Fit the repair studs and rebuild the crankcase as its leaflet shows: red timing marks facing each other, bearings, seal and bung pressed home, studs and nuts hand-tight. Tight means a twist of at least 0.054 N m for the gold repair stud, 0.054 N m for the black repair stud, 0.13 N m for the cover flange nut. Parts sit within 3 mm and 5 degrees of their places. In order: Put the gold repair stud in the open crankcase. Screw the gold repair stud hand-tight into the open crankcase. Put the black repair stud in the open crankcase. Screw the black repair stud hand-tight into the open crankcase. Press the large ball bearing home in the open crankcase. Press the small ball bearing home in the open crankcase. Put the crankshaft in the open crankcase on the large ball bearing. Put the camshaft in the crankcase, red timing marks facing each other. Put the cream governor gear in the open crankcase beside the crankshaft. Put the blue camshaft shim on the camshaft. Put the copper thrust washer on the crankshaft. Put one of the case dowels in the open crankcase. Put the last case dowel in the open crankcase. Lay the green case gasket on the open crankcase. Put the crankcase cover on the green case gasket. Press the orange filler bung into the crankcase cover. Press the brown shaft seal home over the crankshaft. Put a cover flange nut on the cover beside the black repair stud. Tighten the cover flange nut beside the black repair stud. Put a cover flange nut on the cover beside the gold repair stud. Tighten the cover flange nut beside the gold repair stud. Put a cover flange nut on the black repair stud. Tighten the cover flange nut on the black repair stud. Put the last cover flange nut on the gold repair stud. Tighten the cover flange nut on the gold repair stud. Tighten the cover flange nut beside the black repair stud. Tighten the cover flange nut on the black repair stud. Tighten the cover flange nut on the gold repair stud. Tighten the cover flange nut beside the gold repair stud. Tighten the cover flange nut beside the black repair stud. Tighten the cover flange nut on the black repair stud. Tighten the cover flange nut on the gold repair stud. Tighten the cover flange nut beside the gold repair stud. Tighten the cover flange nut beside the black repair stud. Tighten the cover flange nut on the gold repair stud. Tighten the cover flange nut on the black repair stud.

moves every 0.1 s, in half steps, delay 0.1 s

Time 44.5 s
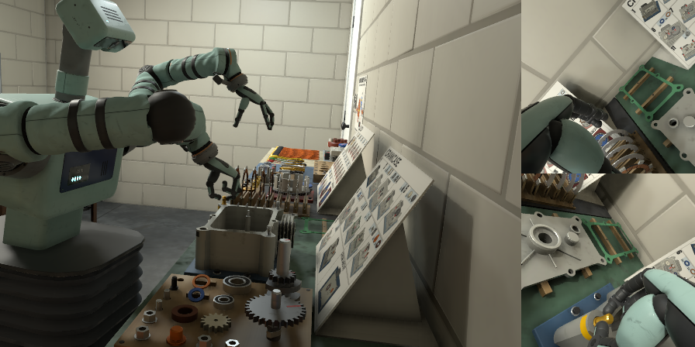C510 R483567527499600500595501531005t515526590i515549593m505538553e463514446 L496524589500600500401500511081t513510603i518411604m503410605e411496630

R500498500502388500500i499504499m500498506
R500498500502388500500m500500505e494570474
R498498502502388500500i500499500m500501504
R498498502502388500500
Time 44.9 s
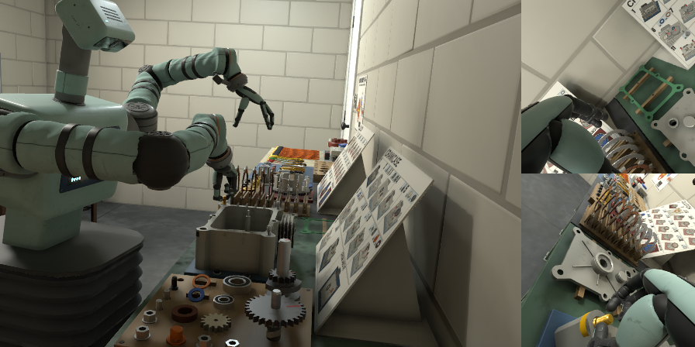C510 R483567528499600498539502592008t515525590i515554591m505536559e463530434 L496524589500600500401500511081t513510603i518411604m503410605e411496630

R496498500502388502500m500500502
R494496500502388502500
R494496500500388500500
R492496499500388500500
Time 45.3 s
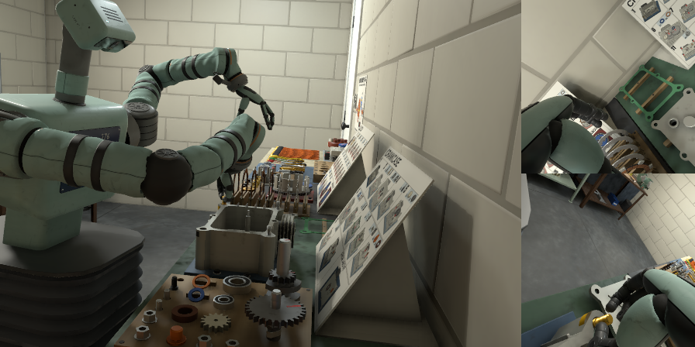C510 R483567528499600499456500590008t515525590i515554592m505536562e463536445 L496524589500600500401500511081t513510603i518411604m503410605e411496630

R492496499500414500500
R496496500498460498500
R496498498498490498500
R496498496t500501500
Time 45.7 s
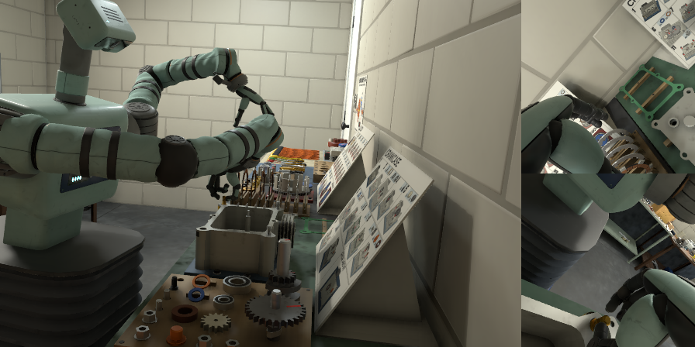C510 R482567528500600500413500548008t515524590i515554592m505536562e463532460 L496524589500600500401500511081t513510603i518411604m503410605e411496630

hold
hold
Rt499500500i501497500
Rt500499500i501495500
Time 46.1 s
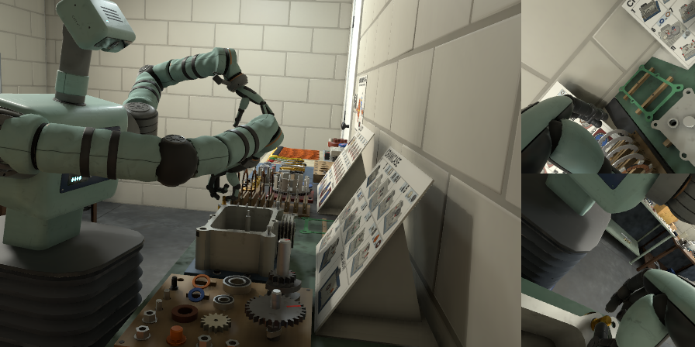C510 R482567528500600500412500548008t515524590i515554592m505536562e463532461 L496524589500600500401500511081t513510603i518411604m503410605e411496630

Ri501495500
Ri500495500
Ri500495500
Ri500495500
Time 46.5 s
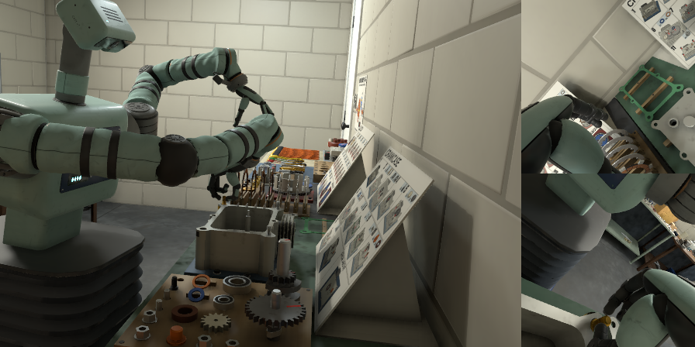C510 R482567528500600499412500548007t515524590i516549592m505536562e463532461 L496524589500600500401500511081t513510603i518411604m503410605e411496630

Ri501495499
Rt500503499i500498498
Rt500507498i501496497m500500498
Rt501510496i502493495m500500497
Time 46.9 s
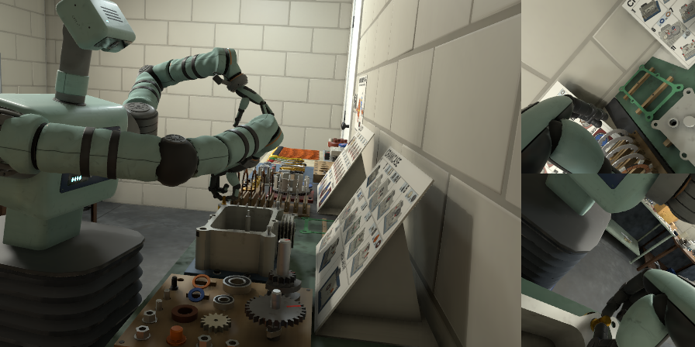C510 R482567528500600499412500548003t515525590i516544591m505536562e463532461 L496524589500600500401500511081t513510603i518411604m503410605e411496630

R498496498500508500500t501510496
R498496498500548500500i501492495m500500497
R498496498500590500500t501509496m500500497
R500496496500608500500
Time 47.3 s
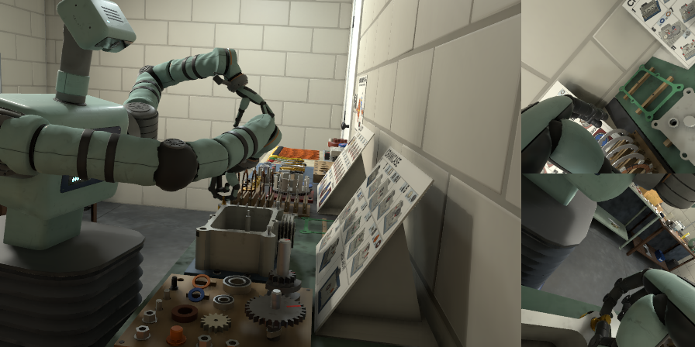C510 R482567528500600499427501569001t515526590i518544591m505536559e463533456 L496524589500600500401500511081t513510603i518411604m503410605e411496630

R500496496500612498500t501510496m500500497
R500496496502612498500t501509496i501491495e495492428
R500496496502612500500
R498496494502610500500m500500498
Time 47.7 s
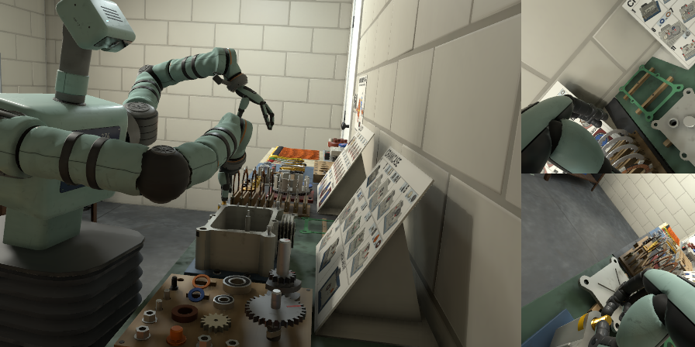C510 R483567528499600498504502600001t515527590i517545592m505536555e463534438 L496524589500600500401500511081t513510603i518411604m503410605e411496630

R496498494502610500500e502446494
R496498494502612498500
R494496494502612498500m500501499
R494496494500612498500
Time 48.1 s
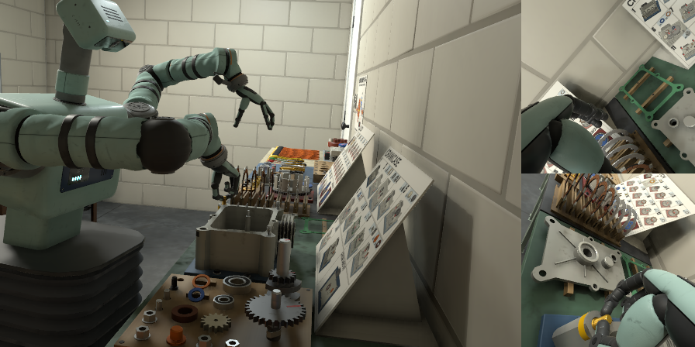C510 R483567527499600500578501563000t514528590i517545592m505536554e463522436 L496524589500600500401500511081t513510603i518411604m503410605e411496630

R494496494500612500500
R492496497500614498500
R492496497498606498500e471434608
R492496497498564498500e481470567
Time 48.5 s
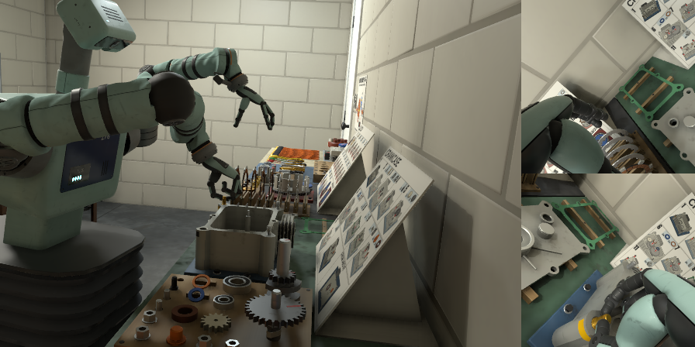C510 R483567527499600501599501483001t515528590i518545592m505537553e461504455 L496524589500600500401500511081t513510603i518411604m503410605e411496630

Re494494522
R494496498500504498500
hold
R494496498500500500500
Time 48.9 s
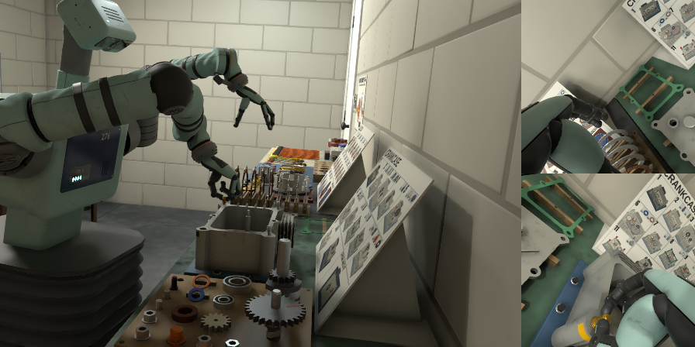C510 R483567527500600501594500465000t515528590i518545592m505537553e459499464 L496524589500600500401500511081t513510603i518411604m503410605e411496630

R496496500500500500500
Rt502507497i501489493
hold
hold
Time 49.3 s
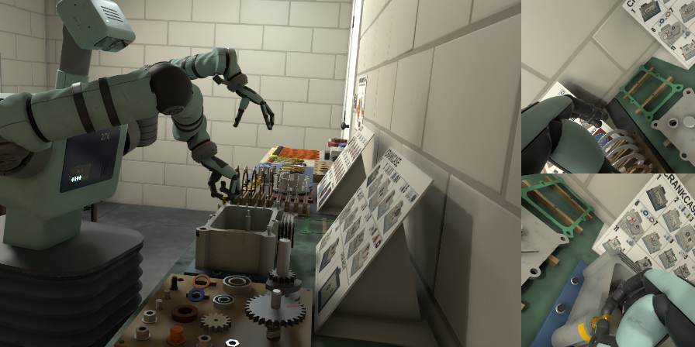C510 R483567527500600501594500465001t515528590i516546593m505537553e458499464 L496524589500600500401500511081t513510603i518411604m503410605e411496630

hold
Rt501507497i502490493
R494498498500498500500t500503499i501495497
R494498496500488500500t500499500i499500500
R494498498500450500500i500501500
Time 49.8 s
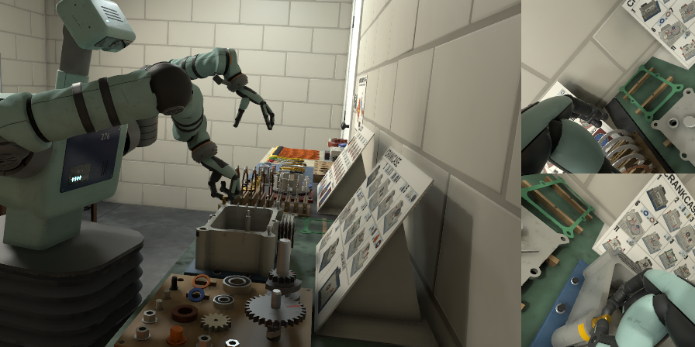C510 R483567527500600501594500465001t516528590i516546592m505537553e459500464 L496524589500600500401500511081t513510603i518411604m503410605e411496630

R496498500500412500500t500498500i500502500
R498498500500394502500t500497500i500501500
R498498500500390500500t500496500i500502499
R498498500502388500500t499496500i499507498m500499504
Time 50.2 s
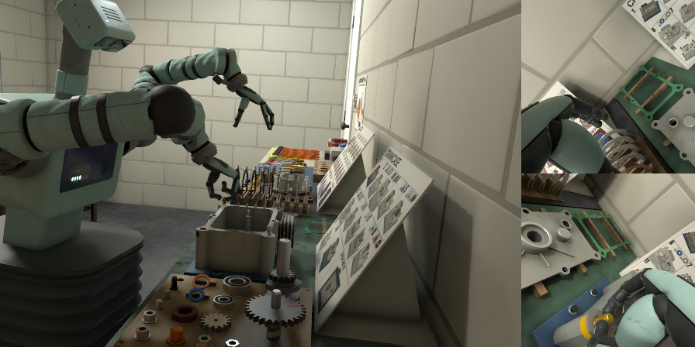C510 R483567527499600500598501521004t516526590i515549593m505537553e463511448 L496524589500600500401500511081t513510603i518411604m503410605e411496630

R498498500502386500500t499499500i499507498m500499506
R498498500502388500500t499501500i499505499m500499506
R498496502502388500500i500501500m500500505e495564490
R498496502502388500500i500499500m500500504
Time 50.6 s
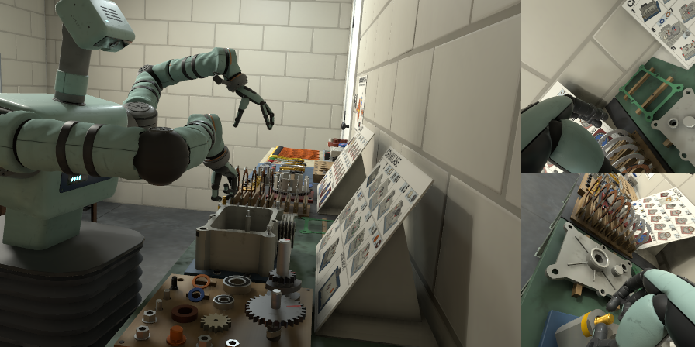C510 R482567527499600498549502587009t515524590i514555591m505536558e463527434 L496524589500600500401500511081t513510603i518411604m503410605e411496630

R498498500502388502500
R496496500502388502500
R494496500502388500500
R494496500500388500500
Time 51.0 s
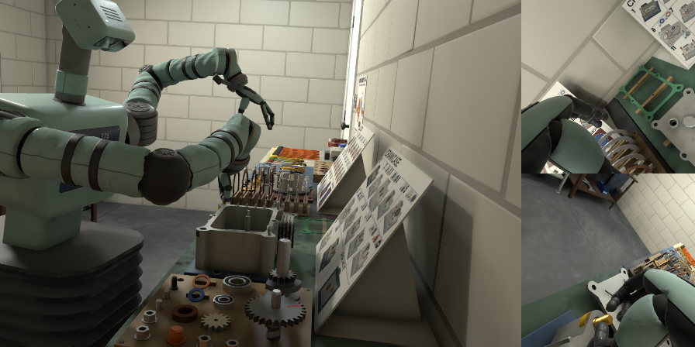C510 R482567528499600499465501594008t515525590i515555591m505536562e463536443 L496524589500600500401500511081t513510603i518411604m503410605e411496630

R494496500500396500500
R494496500500436500500
R496498498
R496498496498496498500t500501500
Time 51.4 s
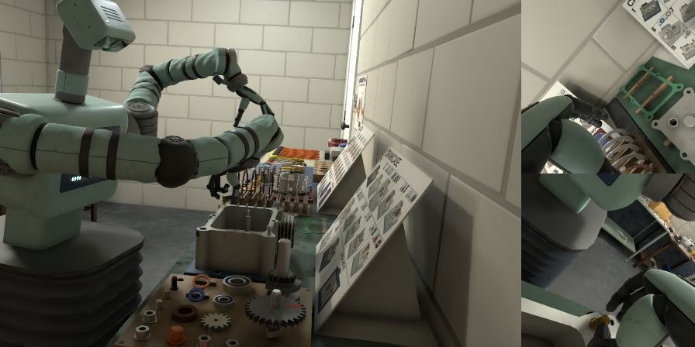C510 R482567528499600500413499549008t515524590i515554591m505536562e463532460 L496524589500600500401500511081t513510603i518411604m503410605e411496630

hold
hold
Rt500499500i500498500
Ri500496500
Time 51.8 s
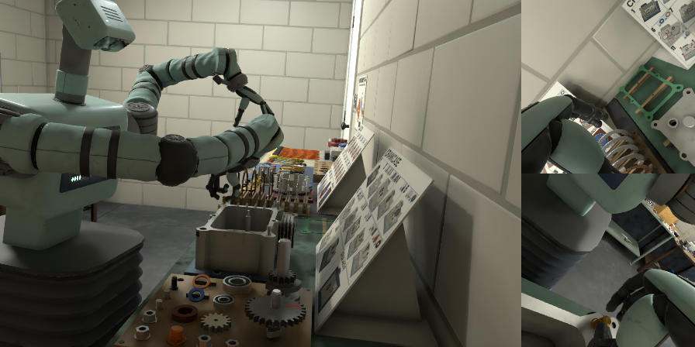C510 R482567528500600500412500547008t514524590i515554591m505536562e463532461 L496524589500600500401500511081t513510603i518411604m503410605e411496630

Ri500496500
Ri500495500
Ri500495500
hold
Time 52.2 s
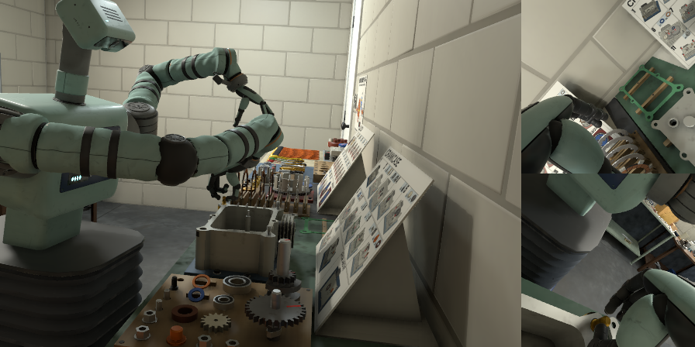C510 R482567528500600499412500548007t514523590i515551591m505536562e463532461 L496524589500600500401500511081t513510603i518411604m503410605e411496630

Ri501495500
Ri501495500
Ri501495500
Rt500504499i500498499
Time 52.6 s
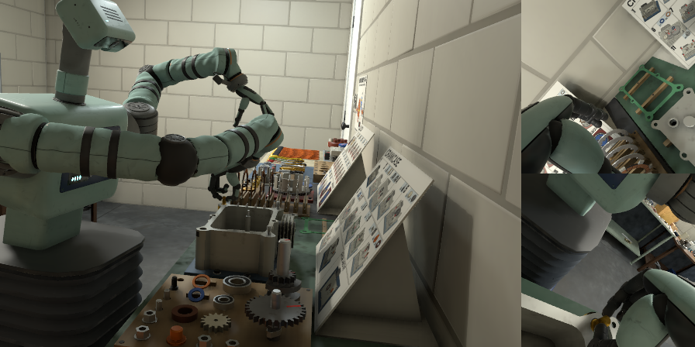C510 R482567528500600499412500548005t514523590i516545592m505536562e463532461 L496524589500600500401500511081t513510603i518411604m503410605e411496630

Rt501507498i501496497m500500498
Rt501511496i501493494m500500497
R498496498500508500500
R498496498500548500500t501510496i501491495m500500497
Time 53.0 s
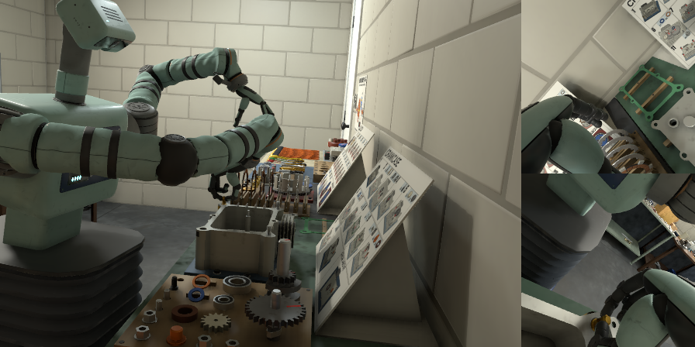C510 R482567528500600499412500548001t515526590i518543591m505536560e463532461 L496524589500600500401500511081t513510603i518411604m503410605e411496630

R498496496500590498500m500500497
R498496496500608498500
R500498496502612500500m500500497
R500498496502612500500e495492426
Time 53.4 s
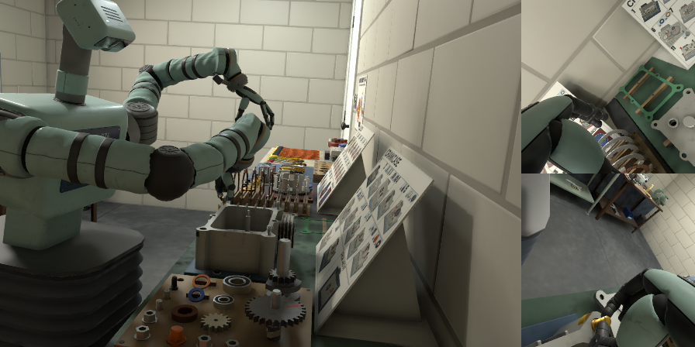C510 R482567528500600498462502592001t514527590i516544592m505536557e463535446 L496524589500600500401500511081t513510603i518411604m503410605e411496630

R500498494502612500500
R498498494502612500500i502491494m500500498
R495498492502612500500e502446496
R493498492502612500500e504444524
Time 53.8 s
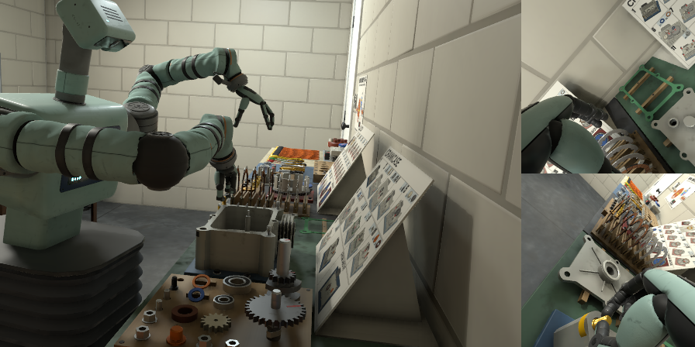C510 R483567528499600499545502590001t515527590i516545592m505536554e463528434 L496524589500600500401500511081t513510603i518411604m503410605e411495630

R494498494500612498500
R492498495500612498500m500501499
R492498495500612498500
R492498497500612498500
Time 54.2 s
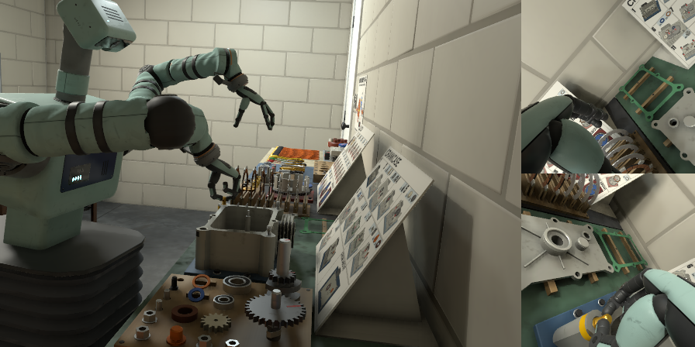C510 R483567527499600501597501525000t515529590i516546593m505537553e463513444 L496524589500600500401500511081t513510603i518411604m503410605e411495630

R492498497498604498500e473440606
R492496497498566498500e481472569
Re492492529
Rt500506497i502488493
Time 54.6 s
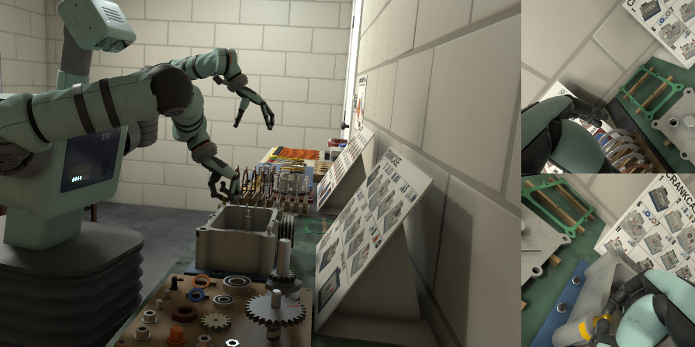C510 R483567527500600500594500465000t515529590i516546593m505537553e459500463 L496524589500600500401500511081t513510603i518411604m503410605e411496630

hold
R496496498
hold
hold
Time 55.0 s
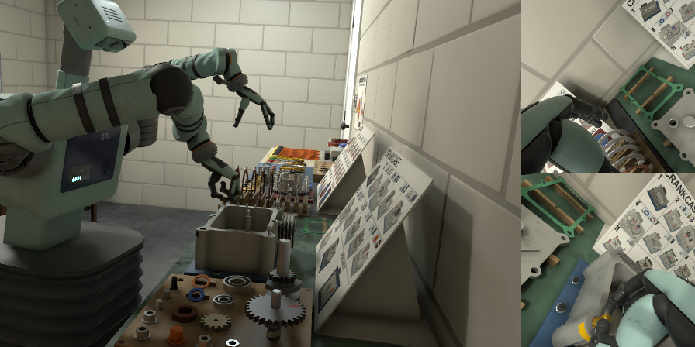C510 R483567527500600500594500465001t515528590i516546593m505537553e459500464 L496524589500600500401500511081t513510603i518411604m503410605e411496630

hold
R498496498
hold
hold
hold
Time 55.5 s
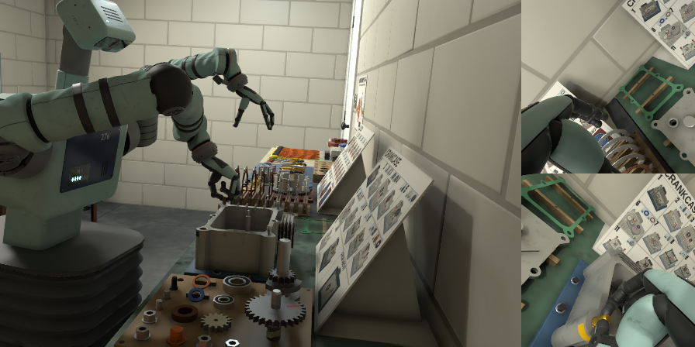C510 R483567527500600500594500465001t515528590i516545593m505537553e459500464 L496524589500600500401500511081t513510603i518411604m503410605e411496630

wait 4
Ri502489492
Rt500504499i501493496
R494498498500498500500t500501500i500499500
R492498499500476500500t500499500i500501500
R494498500500434502500t500498500i500502500
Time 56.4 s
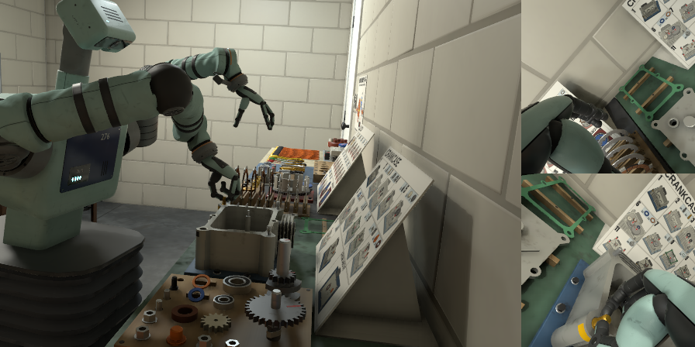C510 R483567527500600500594500466001t515527590i517545593m505537553e459500463 L496524589500600500401500511081t513510603i518411604m503410605e411496630

R496498500502404502500t500497500i500502500
R498498500502392500500t500496500i500502499
R498498500502388500500t500496500i499507498m500499503
R498498500502386500500t500498500i499507498m500499506
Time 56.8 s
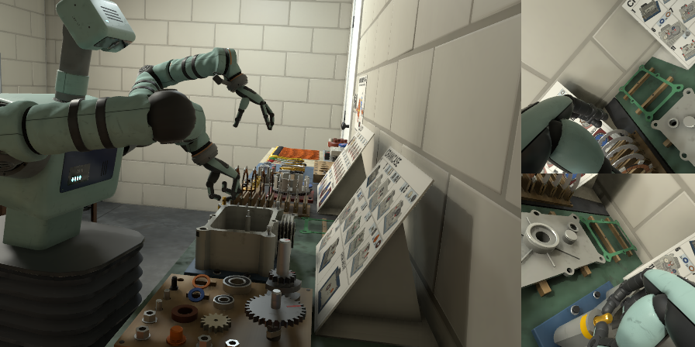C510 R483567527499600500596501529006t515525590i516549593m505537553e463514446 L496524589500600500401500511081t513510603i518411604m503410605e411496630

R498498500502386500500t500501500i499505499m500499507
R498498502502388500500i499501500
R498498502502388500500m500500504e496560500
R498498500502388500500i500499500
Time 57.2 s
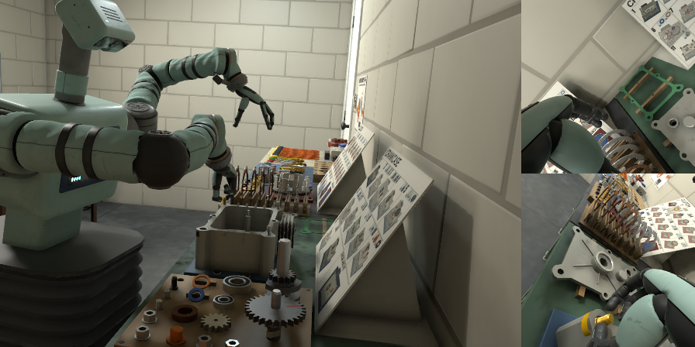C510 R483567528499600498540502591009t515524590i515555592m505536559e463529434 L496524589500600500401500511081t513510603i518411604m503410605e411496630

R498496500502390502500
R496496500502390502500m500501501
R494496500502388500500
R492496501500388500500
